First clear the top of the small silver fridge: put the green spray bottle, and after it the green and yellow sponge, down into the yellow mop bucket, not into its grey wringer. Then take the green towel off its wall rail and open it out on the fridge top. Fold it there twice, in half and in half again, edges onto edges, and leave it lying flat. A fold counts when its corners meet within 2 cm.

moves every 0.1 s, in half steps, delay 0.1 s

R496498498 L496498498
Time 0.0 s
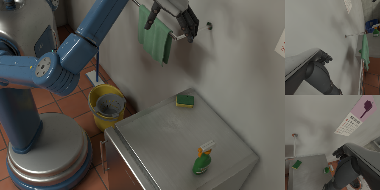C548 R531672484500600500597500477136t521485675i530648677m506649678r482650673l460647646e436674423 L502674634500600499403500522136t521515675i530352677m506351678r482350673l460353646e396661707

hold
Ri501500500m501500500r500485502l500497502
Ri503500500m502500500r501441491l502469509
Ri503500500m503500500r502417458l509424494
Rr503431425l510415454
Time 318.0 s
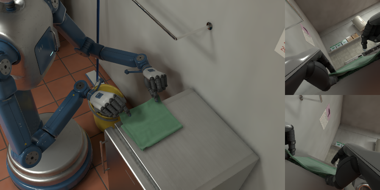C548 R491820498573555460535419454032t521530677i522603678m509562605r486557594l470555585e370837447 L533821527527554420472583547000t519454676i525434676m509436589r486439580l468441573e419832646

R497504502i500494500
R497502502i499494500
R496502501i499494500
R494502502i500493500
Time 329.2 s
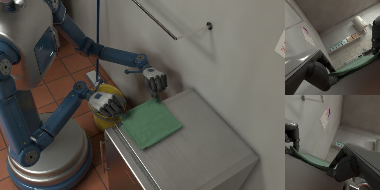C548 R489825501573555460535419454000t522551677i524571678m509564589r485561579l469560572e368838449 L533821527527554420472583547000t519454676i525434676m509436589r486439580l468441573e419832646

hold
hold
hold
hold
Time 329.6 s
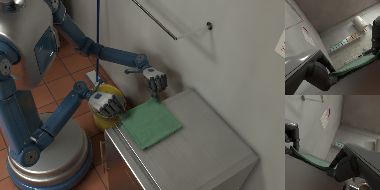C548 R489825501573555460535419454000t522551677i524571678m509564589r485561579l469560572e368838449 L533821527527554420472583547000t519454676i525434676m509436589r486439580l468441573e419832646

hold
hold
hold
hold
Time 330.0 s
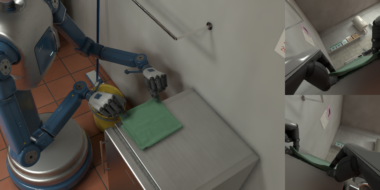C548 R489825501573555460535419454000t522551677i524571678m509564589r485561579l469560572e368838449 L533821527527554420472583547000t519454676i525434676m509436589r486439580l468441573e419832646

hold
hold
hold
hold
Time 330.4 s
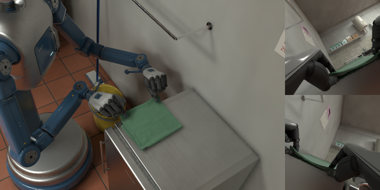C548 R489825501573555460535419454000t522551677i524571678m509564589r485561579l469560572e368838449 L533821527527554420472583547000t519454676i525434676m509436589r486439580l468441573e419832646

R505484489 L503490490
R511470477e518492484 L509480481
R517458468t502530489i505472488e524488478 L511474475
R524456458t501528491i504478491m500500501e524486475 L513474473
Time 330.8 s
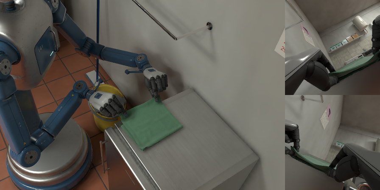C548 R489822500573555460536419453000t522549678i524570677m509564589r485561579l469560572e369837448 L534819526527554420472584547000t519454676i525434676m509436589r486439580l468441573e420832645

R522458462t501529490i504477490r500500501l501499501e521488478 L517468468501500502500
R522452462502500499500t501527491i503480492e521486475 L520460466502502503500
R526446457503500498500t500519494i502487495m500500499r500501499l501500500e525484472 L524452461504504505500
R530440449503500498500r500501499l500501499e525480470 L527448456505504506500
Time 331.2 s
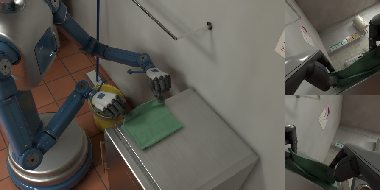C548 R494814492573555460535419453000t523549678i526570678m509564590r486561580l469559573e373835443 L538814519525555420471583548000t519454676i525434676m509436589r486439580l468441573e428829643

R530440446504500499500e527480468 L529444452505504506500
R530440446t500521493i501483493e528478467 L531442451505504506500
R530440446503500498500t501524492i502480492e528478467 L530442453505506506500
R530440446503500498500t502526491i504478491e527478468 L530442453505506506500
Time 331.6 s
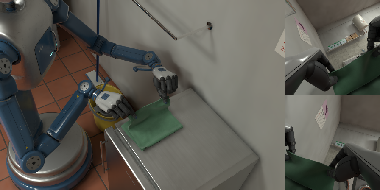C548 R501802481573556461535420451000t522550678i524571678m509564589r486561579l468560572e379831437 L544804510519559421469580552000t519454676i525434676m509436589r486439580l468441573e443822640

R530440449t503529490i505475489e528476470 L530442453505504506500
R530442449503498498500t503532489i505473488e529474469 L530442453505504506500
R531440448503498498500t503533488i505472487e529472469 L530444453505504506500
R530440446504500499500e529472472 L529444452505504506500
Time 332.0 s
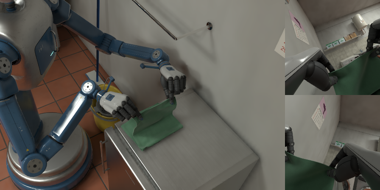C548 R507792472573557463535421449000t521550678i524571678m509564589r486561579l468560572e384826430 L549794502514562423467576555000t519454676i525434676m509436589r486439580l468441573e456813633

R530440446e530470473 L529444452505504506500
R531442448503500498500e527472473 L530444453505504506500
R531452448503500498500e522474472 L530452453504504505500
R532466445e515474472 L529464455502502503500
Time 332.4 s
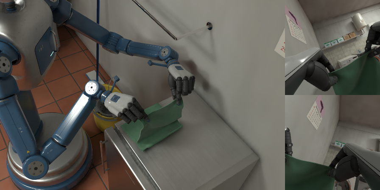C548 R515779460574558465535423447000t522551678i525571678m509564589r486561579l468560572e390820424 L556782490506565425465572560000t519454676i525434676m509436589r486439580l468441573e468804624

R530488446502500499500e502480472 L526482457501502502500
R529502452e494484475 L522496462
R524512458 L518504467
R520512466 L514506475500498500500
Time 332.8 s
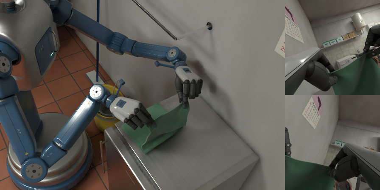C548 R522776449574558466535424445000t522551678i525571678m509564589r486561579l468560572e391816419 L562778481503567425465571562000t519454676i525434676m509436589r486439580l468441573e475797614

R510510480 L507504485
hold
hold
Rt501525491i503478491
